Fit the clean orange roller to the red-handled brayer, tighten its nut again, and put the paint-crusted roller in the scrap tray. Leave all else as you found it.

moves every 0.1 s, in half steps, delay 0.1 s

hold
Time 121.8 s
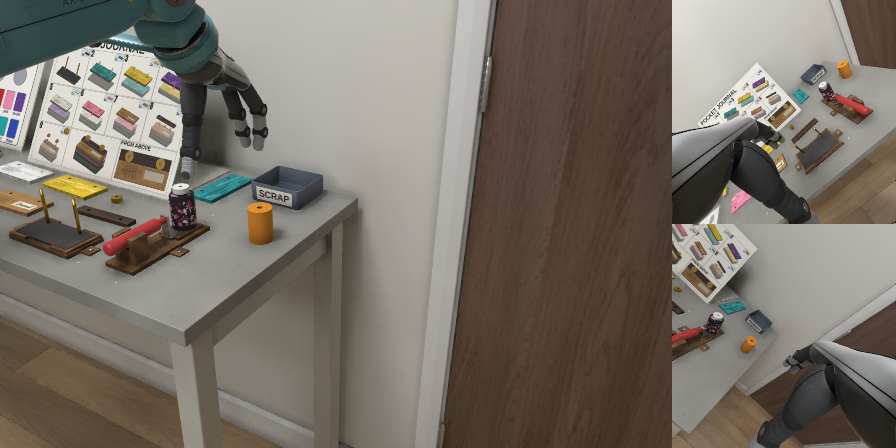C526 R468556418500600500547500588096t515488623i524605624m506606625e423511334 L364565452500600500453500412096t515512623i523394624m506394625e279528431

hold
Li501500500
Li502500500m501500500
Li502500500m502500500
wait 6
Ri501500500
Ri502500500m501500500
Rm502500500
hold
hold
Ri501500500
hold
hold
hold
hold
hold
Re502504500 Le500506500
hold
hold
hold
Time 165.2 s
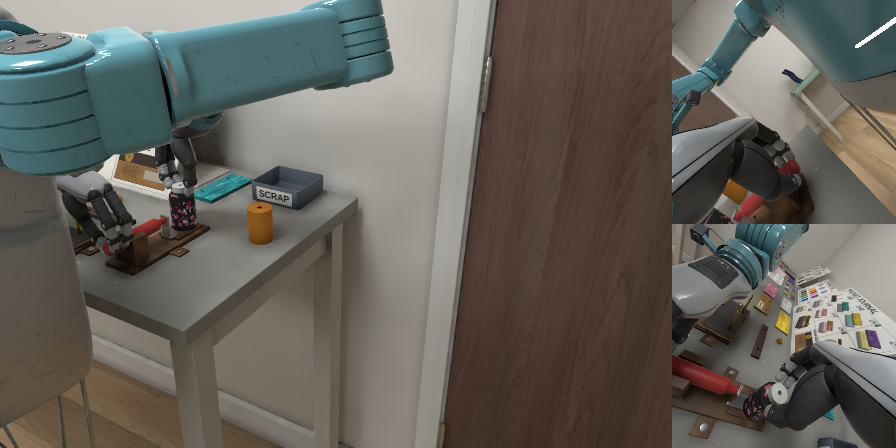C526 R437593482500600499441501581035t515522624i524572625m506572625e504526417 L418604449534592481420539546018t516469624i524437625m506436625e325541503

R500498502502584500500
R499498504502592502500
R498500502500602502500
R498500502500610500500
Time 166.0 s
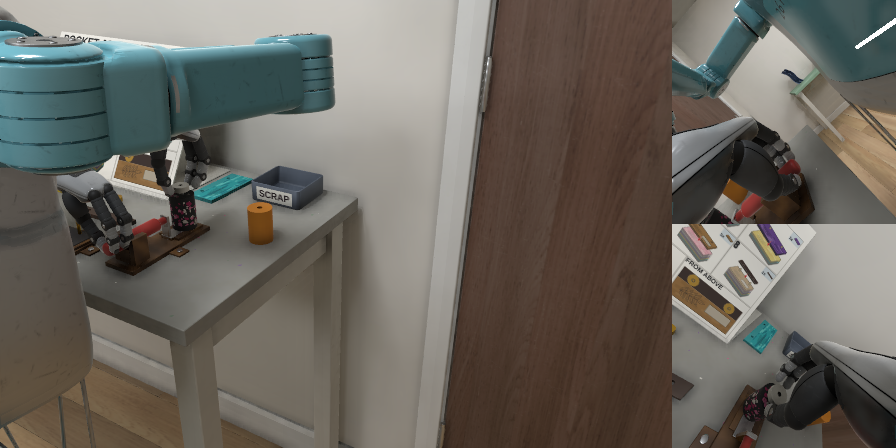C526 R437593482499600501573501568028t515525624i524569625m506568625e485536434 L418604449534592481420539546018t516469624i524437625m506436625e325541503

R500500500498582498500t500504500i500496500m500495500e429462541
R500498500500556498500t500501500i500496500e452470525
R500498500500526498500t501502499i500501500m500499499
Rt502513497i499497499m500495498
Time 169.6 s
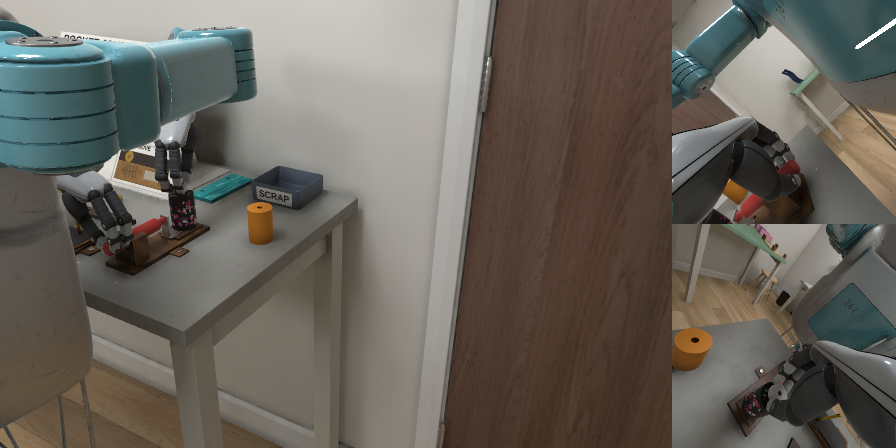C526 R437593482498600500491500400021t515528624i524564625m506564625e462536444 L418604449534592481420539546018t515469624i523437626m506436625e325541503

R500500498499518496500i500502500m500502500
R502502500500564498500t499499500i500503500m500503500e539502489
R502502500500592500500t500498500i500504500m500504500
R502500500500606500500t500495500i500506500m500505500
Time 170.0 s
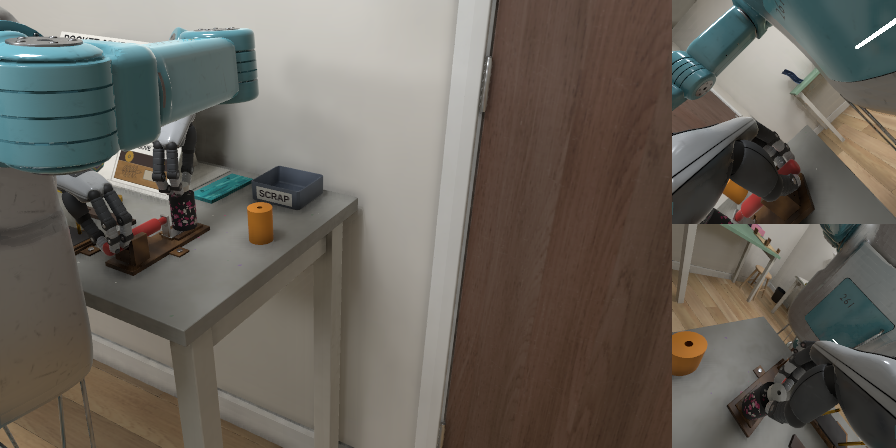C526 R437593482500600501449500414027t515525624i524568624m506568625e469536442 L418604449534592481420539546018t515469624i523437626m506436625e325541503

R502500500500610500500i500505501m500504500e602510454
R502498500500612500500i500502501
R502498500498612500500e600500436
R502500500498612502500i499500500
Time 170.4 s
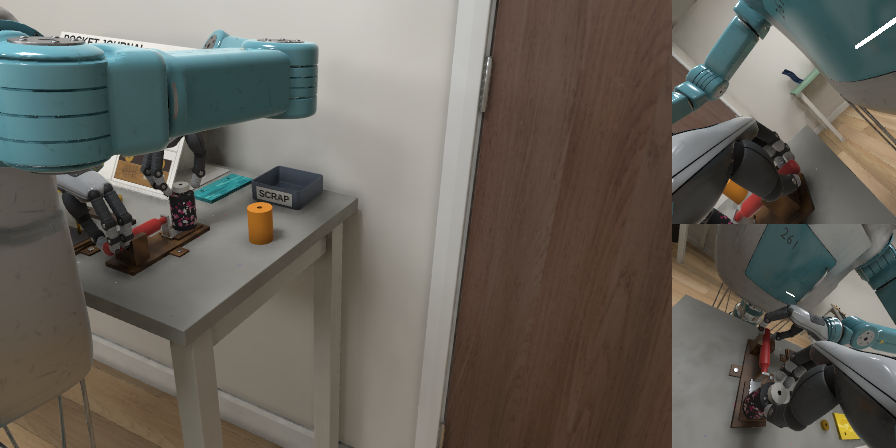C526 R437593482501600500406501467034t515522624i524571625m506572625e489538431 L418604449534592481420539546018t515469624i523437626m506436625e325541503

R500500500500612502500i500501500e581482432
R500500498500604502500
R500498500500592502500e544450457
R500500500500582502500
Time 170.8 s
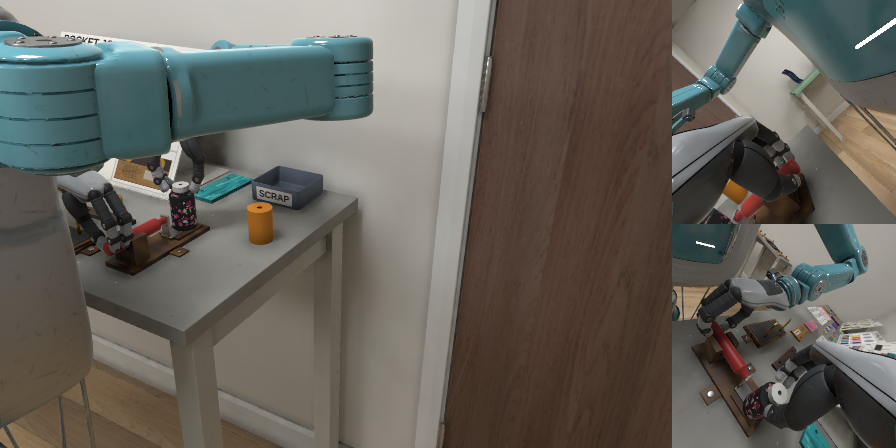C526 R437593482501600500408501540035t515522624i524572625m506572625e502532419 L418604449534592481420539546018t515469624i523437626m506436625e325541503

R500498500502576502500
R499498496500572502500e508468488
R499500496498570500500e508512490
R500502500498576500500
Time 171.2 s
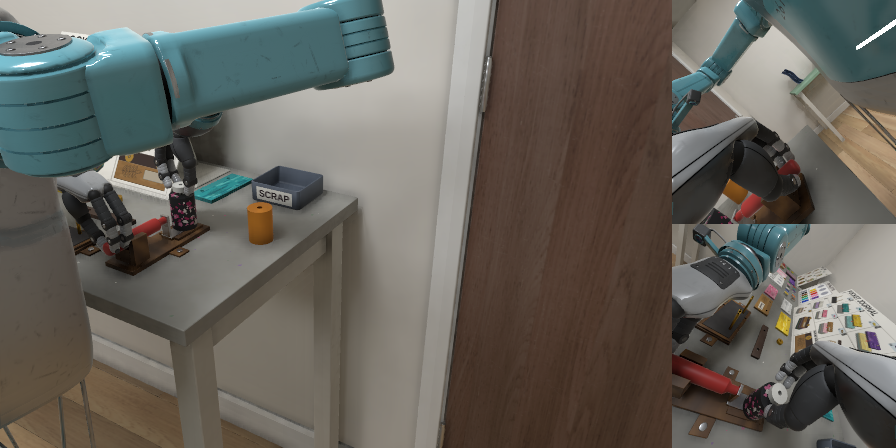C526 R437593482500600499440501580035t515522624i524572625m506572625e504526416 L418604449534592481420539546018t515469624i523437626m506436625e325541503

R501500504500584500500
R499498504502592500500
R498498502502600500500
R498500502502608500500
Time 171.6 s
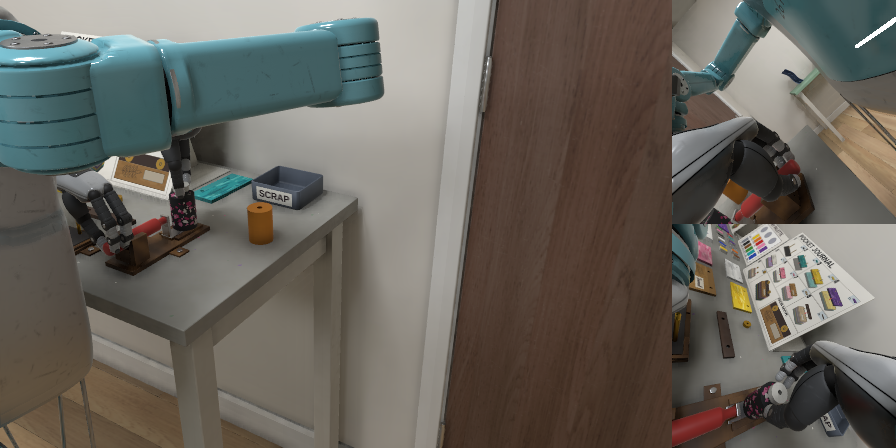C526 R437593482500600499501501600035t515522624i524572625m506572625e500531421 L418604449534592481420539546018t515469624i523437626m506436625e325541503

R500500502502612500500e430522563
R500500500500612500500t500504500i500495500m500496500
R500500498498610498500t500505500e415510560
R500500498498604498500i500495500m500495500e416482554
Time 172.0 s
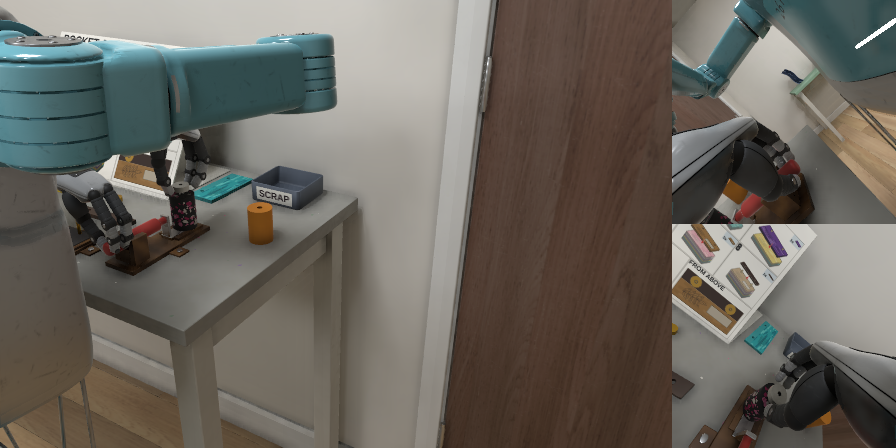C526 R437593482499600501578501563027t515525624i524568625m506568625e486536434 L418604449534592481420539546018t515469624i523437626m506436625e325541503

R500500500497584497500t500504500i500495500m500495500e429464541
R500498500500558498500t500504500m500496500e450468526
R500500498500530498500t500501500i500499500m500499500
Rt501513497i499494498m500494498
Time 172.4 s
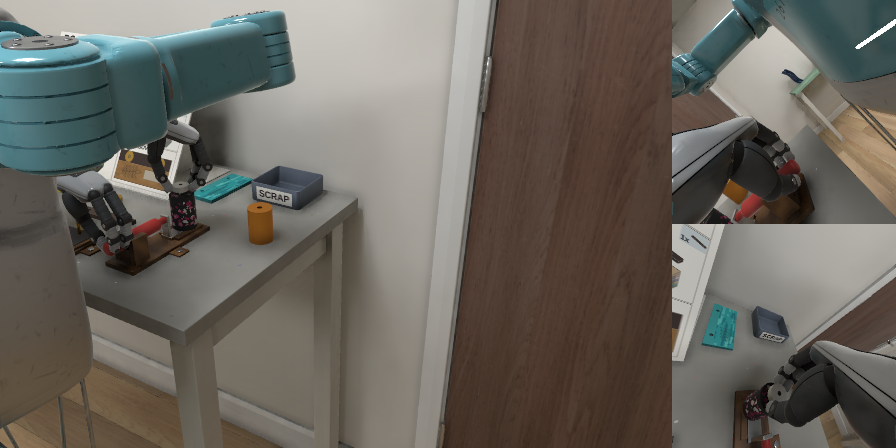C526 R437593482500600501595500532023t515527624i524565626m506565625e476531440 L418604449534592481420539546018t515469624i523437626m506436625e325541503

Rt503523492i498489496m499490495
Rt503523492i498488496m499489495
R500500500500498500500t503521493m500490496
R500500502500480500500t503519494
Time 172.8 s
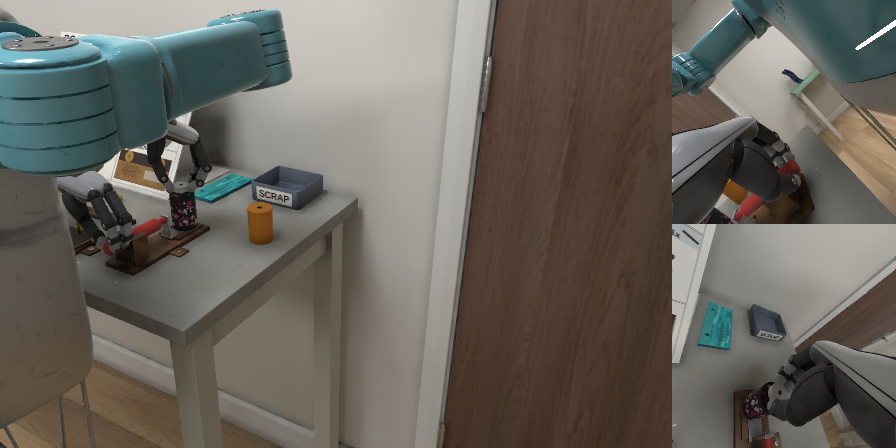C526 R437593482500600500594500533018t515530624i524564625m506563624e475531440 L418604449534592481420539546018t515469624i523437626m506436625e325541503

R500500502500458500500t502518494i498489497m500491497
R500500502500430500500t501517495m500492498e550472474
R500500502500406500500t501515496i498491498m500494498
R500500500500392500500t501514496i499492498e575470452
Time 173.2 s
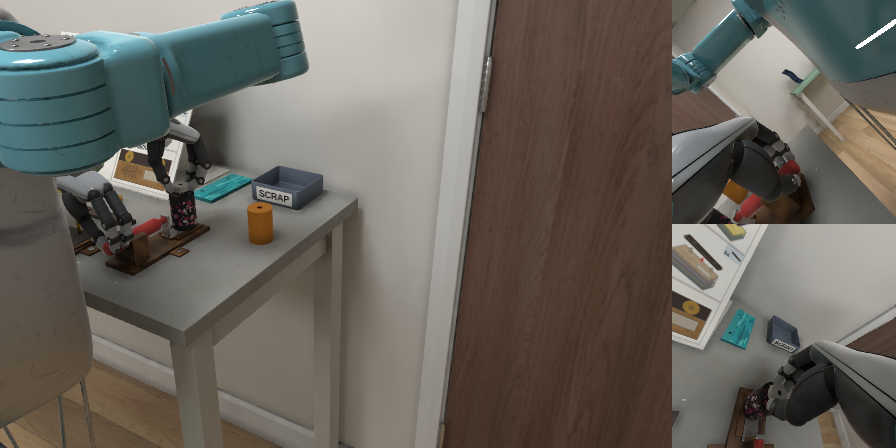C526 R437593482500600500571500571019t516529624i524563625m506563625e484526435 L418604449534592481420539546018t515469624i523437626m506436625e325541503

R502500500500388500500t501512496i499494498m500496498
R500500500500388502500t500510497e574482438
R500500500500390502500t500509498i499495499m500497499
R500500498500398500500t500510498i499494499
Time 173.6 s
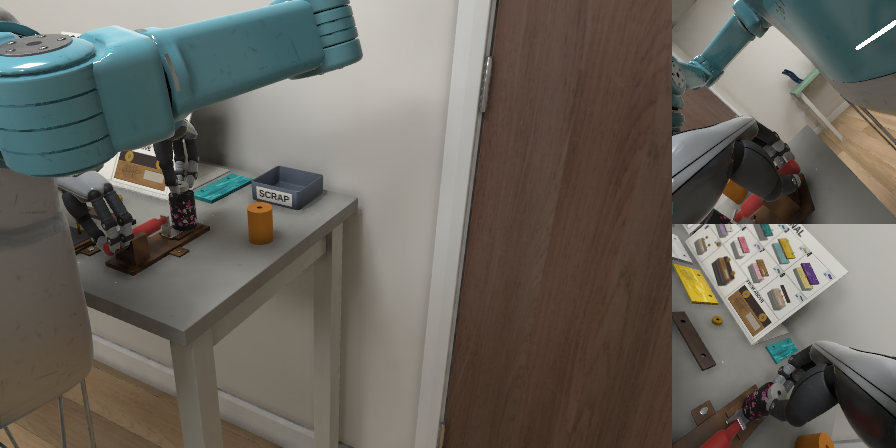C526 R437593482500600500499500600019t516529624i524564625m506563625e499522423 L418604449534592481420539546018t515469624i523437626m506436625e325541503

R500502498498406500500t500513497i498492498m500495499e524466468
R500502498498414502500t500511497i498493498m500495498e503448485
R500500500500428502500t500509497i499494498m500495498
R500500502500440502500t501508498m500496498e498492500
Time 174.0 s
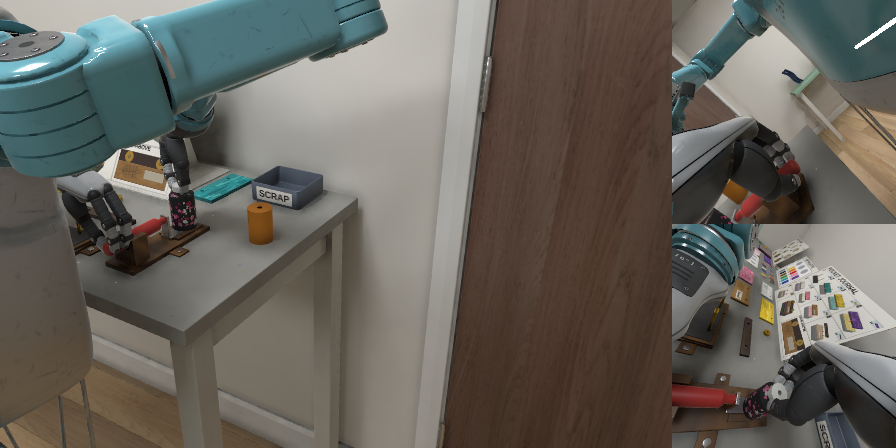C526 R437593482500600500442500581019t515529624i524564626m506564625e501514419 L418604449534592481420539546018t515469624i523437626m506436625e325541503

R500500502500444500500m500496499e512540497
R500500500500438500500t501510497e516582498
R500500500500428500500t500512497i498493498m500496499e509608502
R500500500500418500500
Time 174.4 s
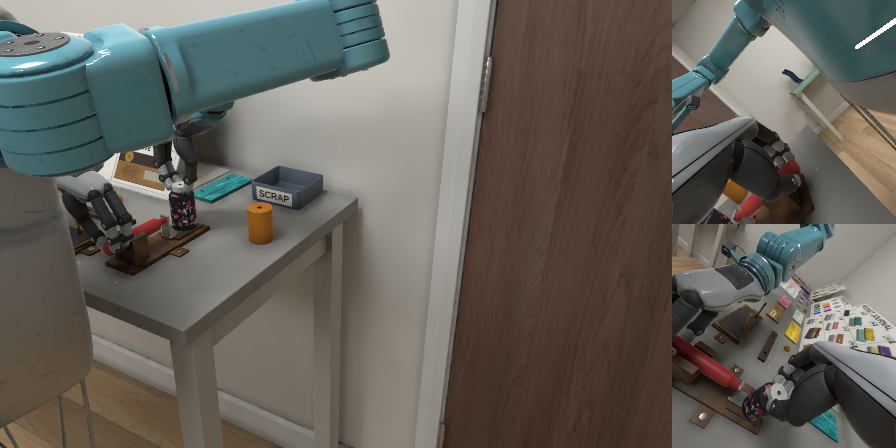C526 R437593482500600500409500542019t516529624i524564625m506563625e503528419 L418604449534592481420539546018t515469624i523437626m506436625e325541503

R500502500502406500500t500511497
R500500500502396500500
R500500500500390500500
R500502500500388500500 Lt502490497m500502499
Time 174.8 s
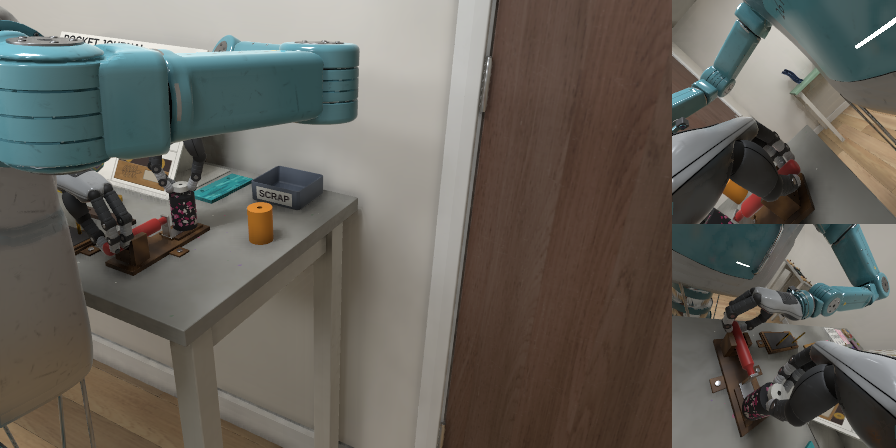C526 R437593482499600500405499469019t516529624i524564625m506563625e493538428 L418604449534592481420539546018t515469624i523437626m506436625e325541503

R498502500502388498500e402496565
R498500500502390498500
R500500500501390496500 Lt501489497i499509497m500503499
R500502500501388496500t500510498i499495499e400484537 Lt501488497i499510497m500504499
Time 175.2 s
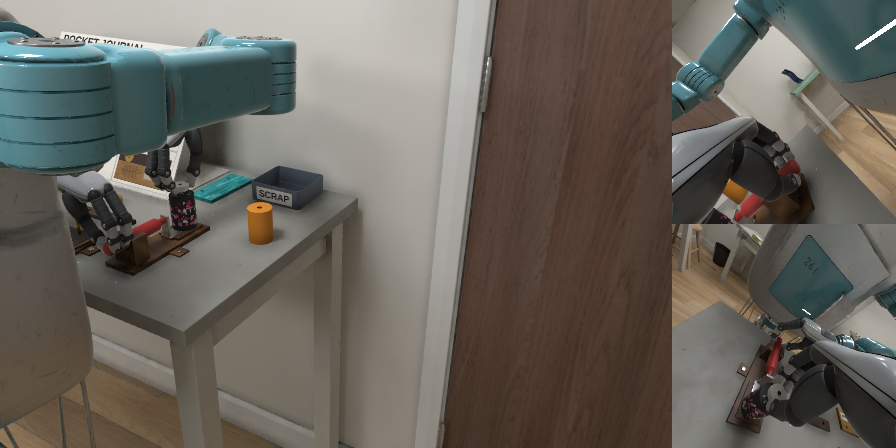C526 R437593482498600500446499416019t516529624i524563625m506563625e473537440 L418604449534592481420539546018t515469624i524437626m506436625e325541503

R500500500501402496500t500505499i500498499m500498499
R500500502501424496500t500501500i500501500m500501500
R502502502501470496500t500499500i500501500m500502500 Lt501489497i498509497m500503499
R502500502502520498500i500502500m500503500 Lt501490497m500502499
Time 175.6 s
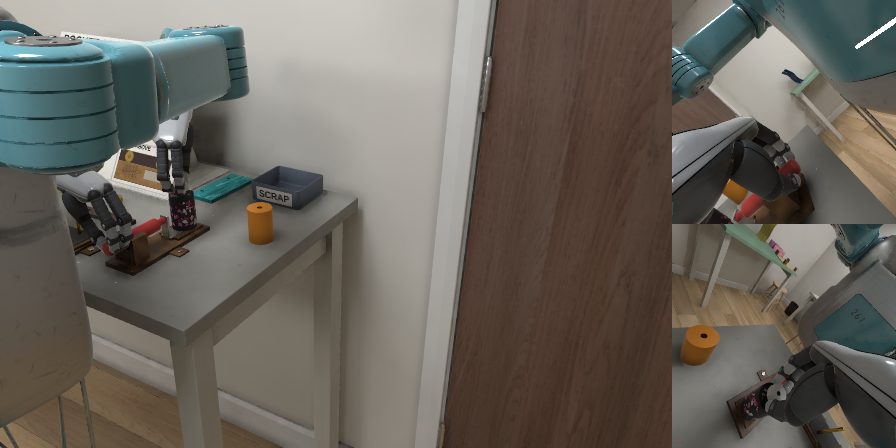C526 R437593482499600499494499400022t516527625i524565625m506564625e461535444 L418604449534592481420539546017t515469624i524437626m507436625e325541503

R502502502502564498500t499498500i500502500m500503500 Lt501491497i499508497
R502502502502592498500t499497499i500504500m500504500e571506478 Lt501491498i499508498
R502500502502606498500t500494499i500506500m500506500 Lt501490497
R502498502500612500500t500496500e604504454 Lt501487497i498510497m499504499
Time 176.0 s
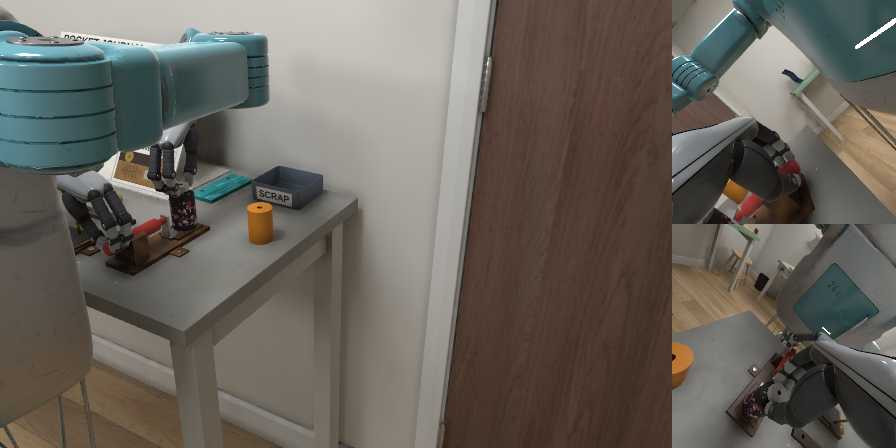C526 R437593482500600500440501420030t515524624i524569625m506569625e474537440 L418604449534592481420539546018t515469624i524437626m507436625e325541503

R500500500500612502500 Lt501488497
R502500500500612500500 Lt501489497
R502500500500612500500e591494432 Lt501490497i499508497m500503499
R500500500500610502500t500501500m501500500 Lt501491497m500502499
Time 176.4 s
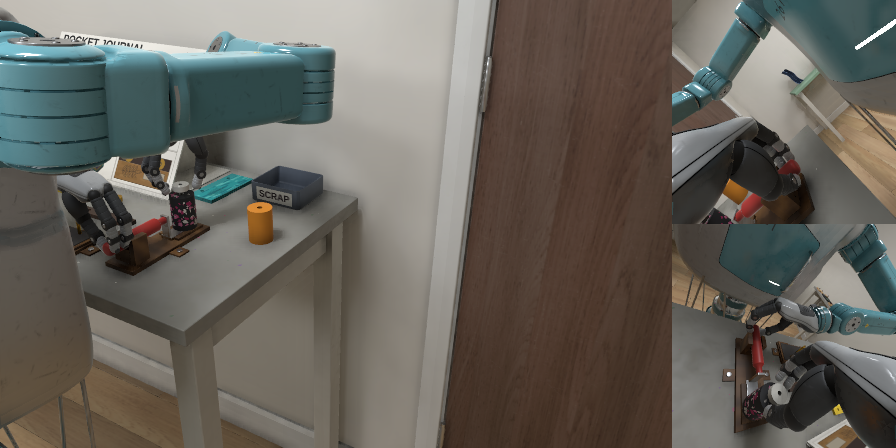C526 R437593482501600500401501487035t515521624i524572625m506572625e494538427 L418604449534592481420539546017t515469624i523437625m506436626e325541503

R500500500502602502500e563470443 Lt501492498i500507498
R500498500502592502500e544450457 Lt501491498i499508498
R500498500502584502500 Lt501487496i499510497m500504498
R500500500500576502500 Lm500504499
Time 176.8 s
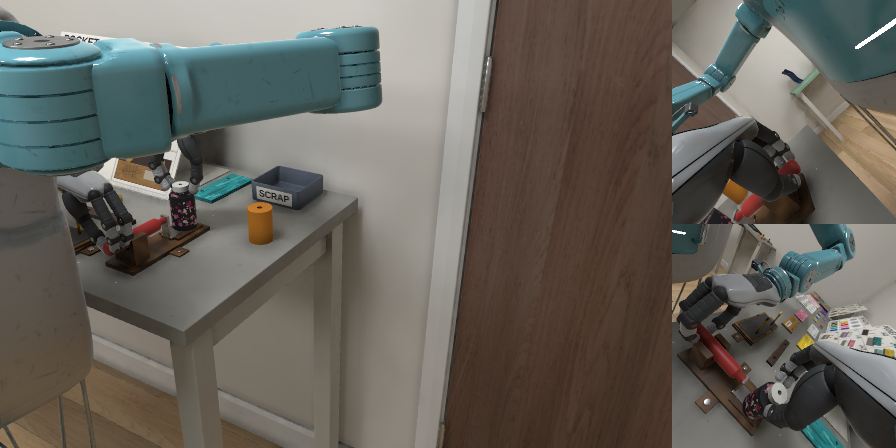C526 R437593482501600500419501558035t515522624i524572625m507572625e503528418 L418604449534592481420539546017t515469624i524437625m506436625e325541503

R500502498500570502500e506470490 Lt501488496
R500500498500570502500e506508492 Lt501489497i498509497m500503499
R500498498500576502500e503532497
R500498502500584500500
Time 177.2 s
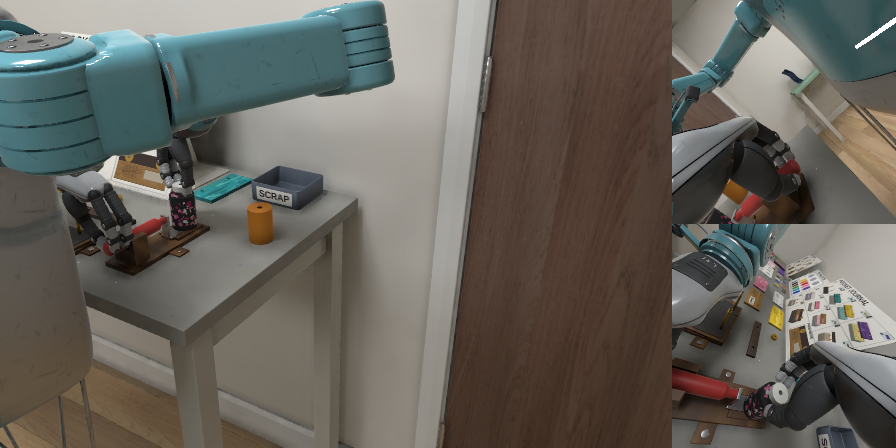C526 R437593481500600500452500588035t515522624i524572625m507572625e505528416 L418604449534592481420539546017t515469624i523437625m506436625e325541503

R499498504500592500500
R498500502502600500500
R498500502502608500500e443520558 Lt501488497
R498500502500612500500
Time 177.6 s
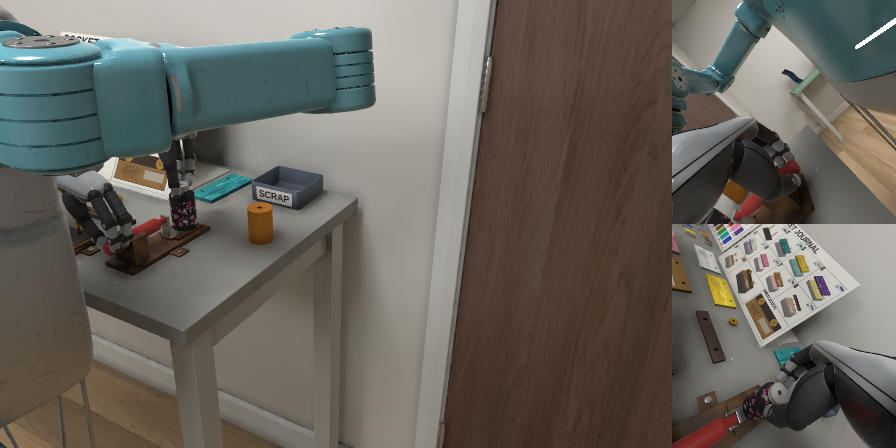C526 R437593482499600500530500595035t515522624i524572625m507572625e498533424 L418604449534592481420539546017t515469624i523437625m506436625e325541503

R500500502500612500500t500504500i500496500m500496500e418520564
R500502498498612498500t500505500i500495500e415510558
R500500498498604498500i500495500m500496500e414482554
R498500498498584498500t500504500i500495500m500496500e429466541 Lt501489497
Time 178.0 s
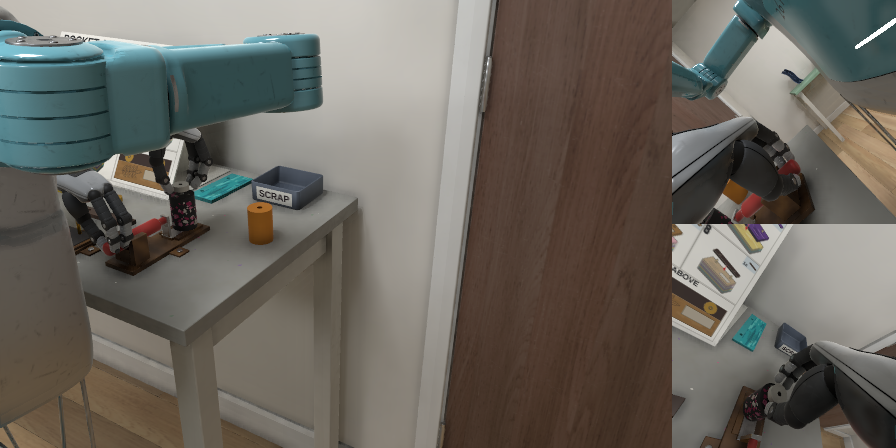C526 R437593482499600500583501555026t516526624i524567625m507568625e482535436 L418604449534592481420539546017t515469624i523437625m506436625e325541503

R500500500500558498500t499504500i500496500m500496500e450468526
R500500500500528498500t500502500i500499500m500499500
Rt502514496i499494498m499495498
Rt503524491i498489496m499490495 Lt501490497
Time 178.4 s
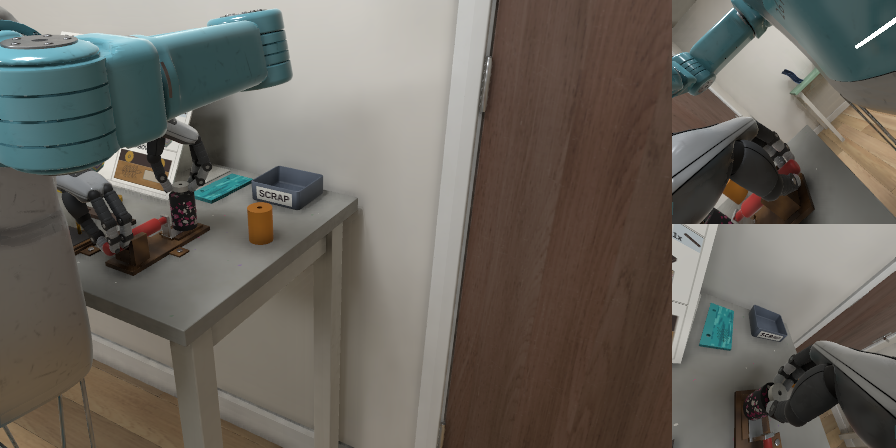C526 R437593482500600500595500532021t515528624i524564625m507565625e475531440 L418604449534592481420539546017t515469624i523437625m506436625e325541503

R500500500500500500500t503524491m499489495
Rt503523492i498488496m500489496
Rt504523492
R502498500500482500500t504522492e509480496 Lt501489497
R502498500500458500500t504521493i498489497m499490497
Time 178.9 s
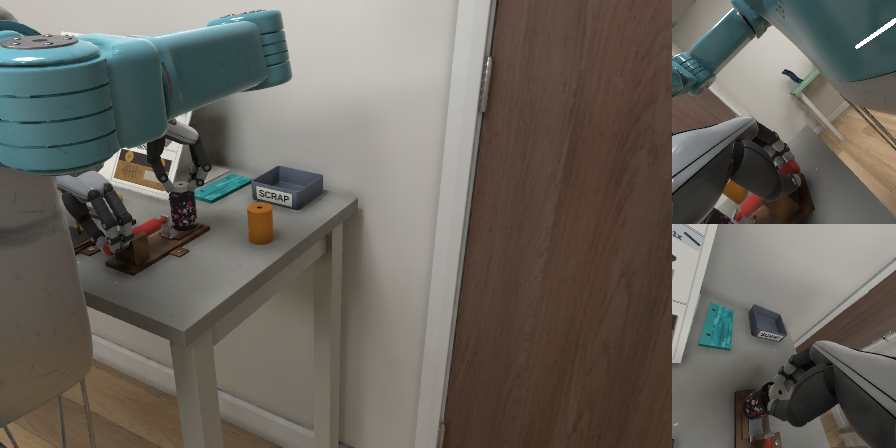C526 R437593482500600500592500540019t515530624i524564625m507564624e476529439 L418604449534592481420539546017t515469624i523437625m506436625e325541503

R502500502500428500500t503519494i498490497m499492497
R500500502500404500500t501518495i499491498m499494498e565470463
R500498502500392500500t501516495m500495498
R500500500500390500500t500515496i499492498e577474443
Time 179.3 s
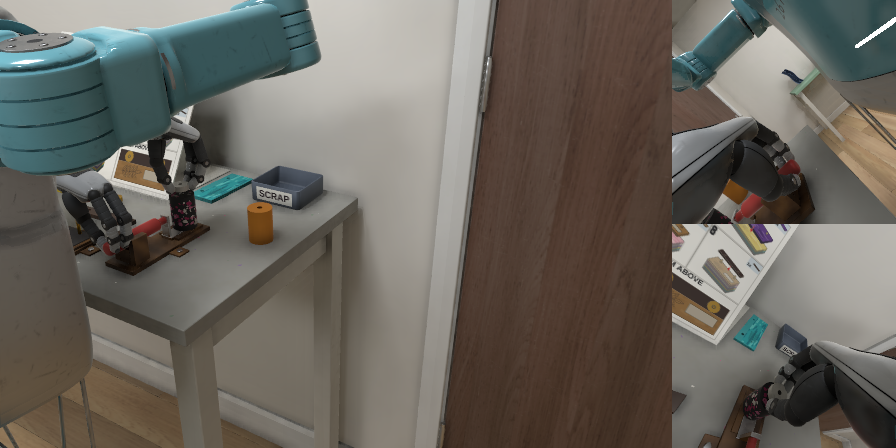C526 R437593482500600500555500584019t516529624i524564625m506563624e488524432 L418604449534592481420539546017t515469624i523437625m506436625e325541503

R500500500500390500500t500513496i499493498m500496499
R500500500500390500500t500512497m500497499e564482440
R500500500500396502500t500511497i499494498
R500500500498406502500
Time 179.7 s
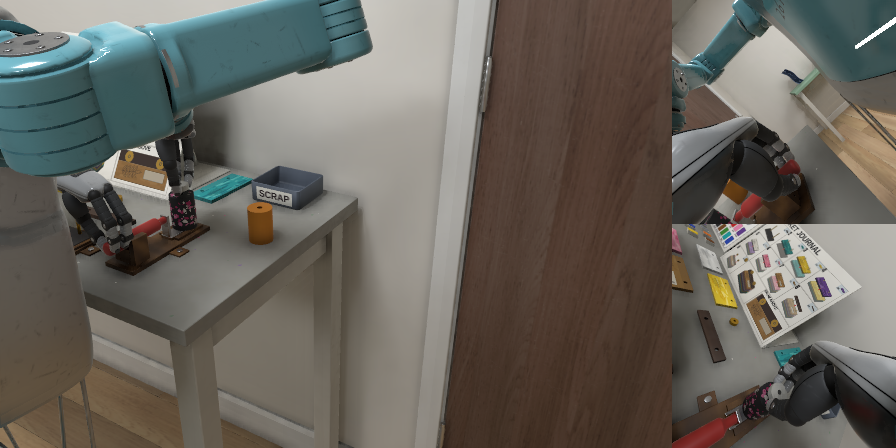C526 R437593482501600500473500596020t516529624i524565625m506564625e500519421 L418604449534592481420539546017t515469624i523437625m506436625e325541503

R500502498498416502500t499510497e510466481
R500500500500428502500t500511497i499493498
R500500502502438502500t500513496i499492498m500495498
R500500502502442500500t501515496i499491498m500494498e510536498
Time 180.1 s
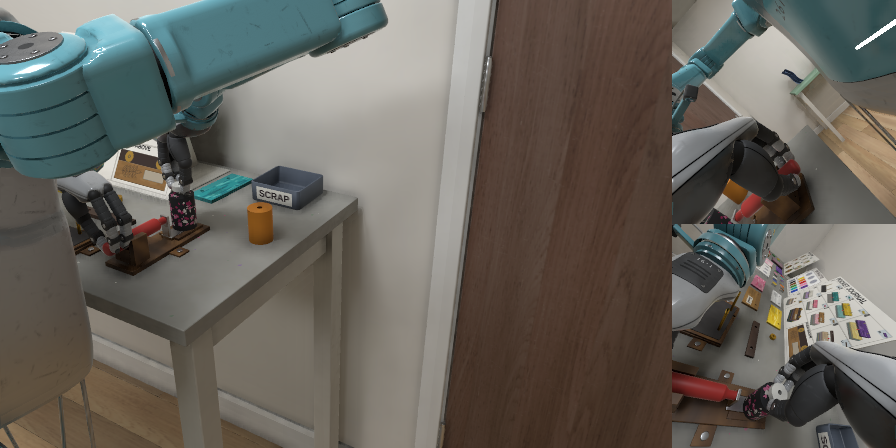C526 R437593482500600500430500572019t515530624i524565625m506564625e501514419 L418604449534592481420539546017t515469624i523437625m506436625e325541503

R500500502500440500500e516584498
R500500500500428500500t501516496m500494498e509610502
R500500500500418500500t501514496e489598515
R500502500500406500500t500512497i499492498m500495498
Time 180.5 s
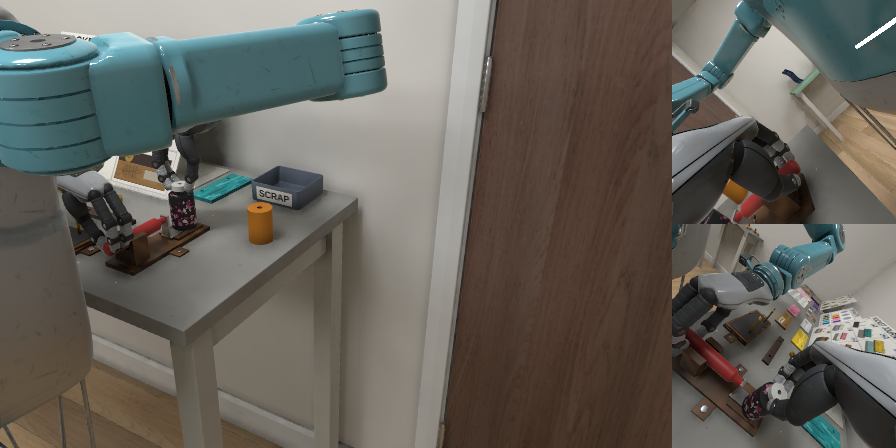C526 R437592482500600500406500535019t515530624i524564626m506564625e502533420 L418604449534592481420539546017t515469624i523437625m506436625e325541503

R500502500500396500500t500511497i499493498m500496498
R500500500502390500500t500510497
R498502498502388498500t500509497i499494498m500497499e411502567
R498502500502388498500
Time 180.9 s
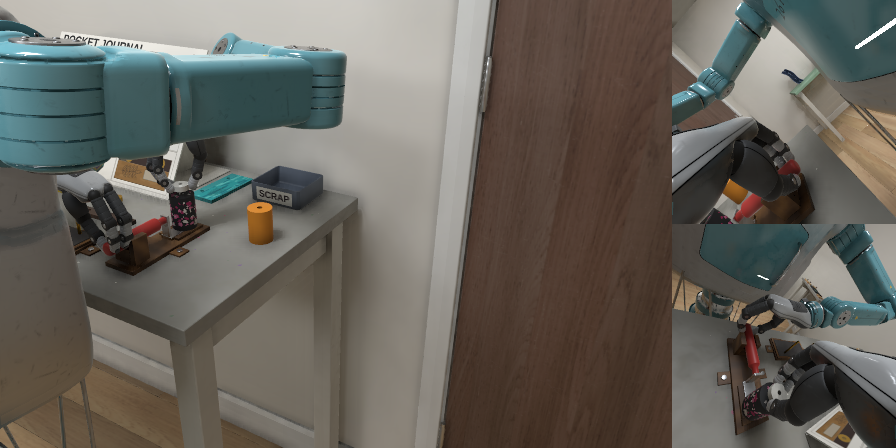C526 R437593482499600500408499460020t515529624i524564625m506564625e488539432 L418604449534592481420539546017t515469624i523437625m506436625e325541503

R500500500502388498500t501512497
R500500500501388496500t501515496i499493498m500495498e397484550
R500500500501390496500t501516496
R500500500501404496500t500507498i499497499m500498499
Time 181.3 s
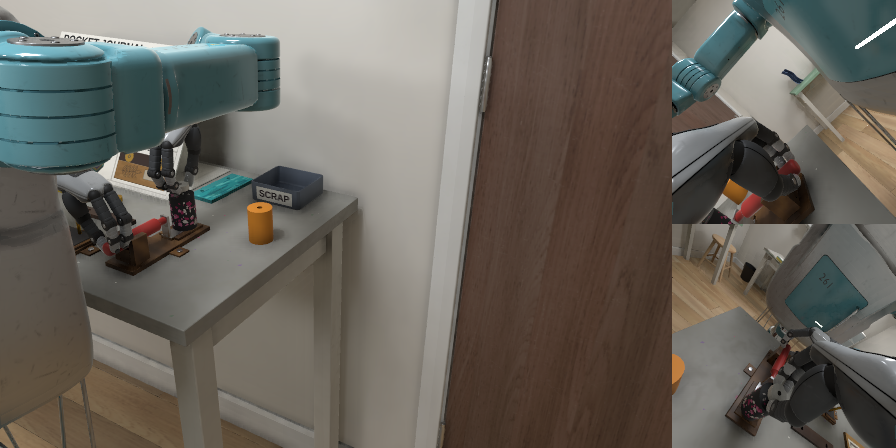C526 R437592482498600500464499407019t515529624i524563625m506563624e468537442 L418604449534592480420539546017t515469624i523437625m506436625e325541503

R500500500501424496500t500499500i500501500m500501500
R500500500501470496500t500499500m500502500
R500500502501520496500t499499500i500502500m500503500e506494499
R502502502502564498500t499499500i500503500m500503500
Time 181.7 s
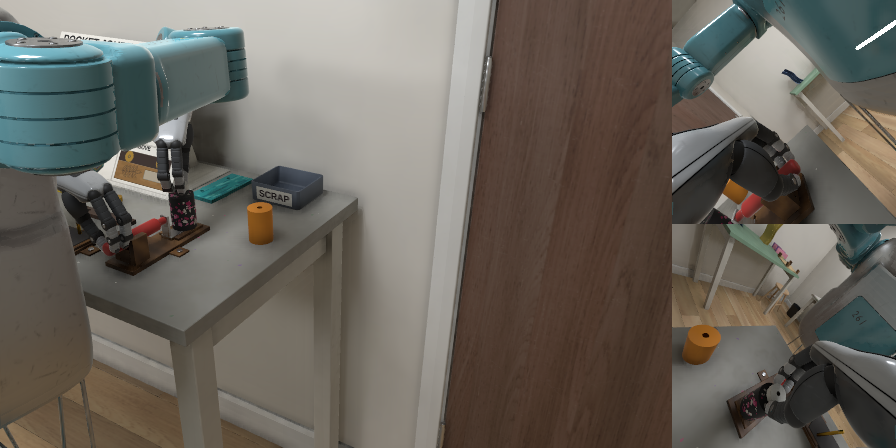C526 R437592482499600500481500402024t515526624i524565625m506565624e463536444 L418604449534592481420539546017t515469624i523437625m506436625e325541503

R502502502502592498500t499497499i500504500m500504500
R502500502500606500500t500495500i500506500m500506501e592510465
R502500502500610500500t501495500
R502498502500612500500t501498500
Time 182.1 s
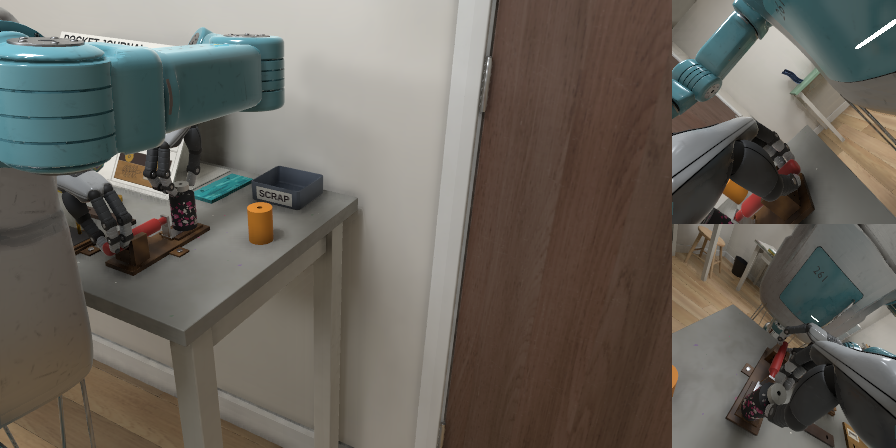C526 R437593482500600500420500440035t515521624i524571625m506571625e479538437 L418604449534592481420539546017t515469624i523437625m506436625e325541503

R502500500500612500500e602502436
R502500500500612500500t500501500
R502500500500612500500e581480432
R500498502502604502500
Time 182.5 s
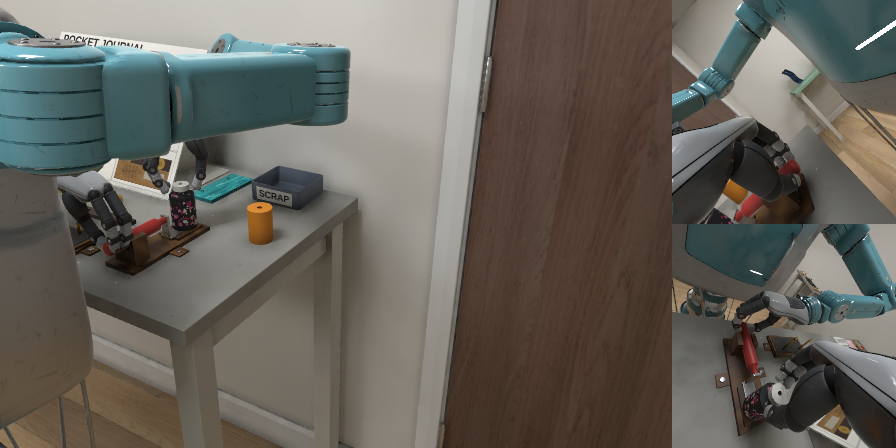C526 R437593482501600499401501516035t515522624i524572625m506571625e498536424 L418604449534592481420539546017t515469624i523437625m506436625e325541503

R500498502502592502500e542452458
R500500500502584502500
R500500500502578502500
R497500497500572502500e508472490
